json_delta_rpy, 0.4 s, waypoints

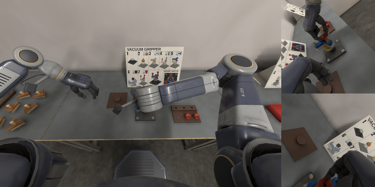R 379 15 160, 8 -10 -99, 92 39 4, 9, tips 16 30 124, 16 62 125, 6 45 62, -10 43 56, -22 42 51. L 390 264 201, 0 0 -100, -9 100 0, 35, tips 16 -22 125, 24 -72 126, 7 -72 125, -10 -40 66, -21 -39 60. Base. Head 0 52. Camera 106 2 586, 61 0 -79, 0 -100 0

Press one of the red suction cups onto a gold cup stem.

{"right": {"position": {"x": 0.1, "y": -1.5, "z": 4.4}, "rotation": {"roll": 0.0, "pitch": 0.1, "yaw": 0.0}, "grip": 0.00, "thumb": {"thumb_x": 1.2, "thumb_y": 17.5, "thumb_z": -5.1}, "index": {"index_x": 2.7, "index_y": -16.8, "index_z": -5.8}, "middle": {"middle_x": -0.1, "middle_y": 0.0, "middle_z": 0.0}, "ring": {"ring_x": -0.3, "ring_y": -0.5, "ring_z": -0.1}, "little": {"little_x": 0.6, "little_y": -0.8, "little_z": 0.4}}, "left": {"position": {"x": 0.5, "y": -0.1, "z": 0.4}, "thumb": {"thumb_x": -0.2, "thumb_y": 0.0, "thumb_z": 0.0}, "index": {"index_x": 0.1, "index_y": 0.5, "index_z": 0.0}, "middle": {"middle_x": -0.5, "middle_y": -0.1, "middle_z": 0.0}, "ring": {"ring_x": 0.0, "ring_y": 0.0, "ring_z": -0.5}, "little": {"little_x": 0.3, "little_y": 0.0, "little_z": 0.1}}, "base": {"forward": 0.2, "left": 0.0, "turn_left": 0.0}}
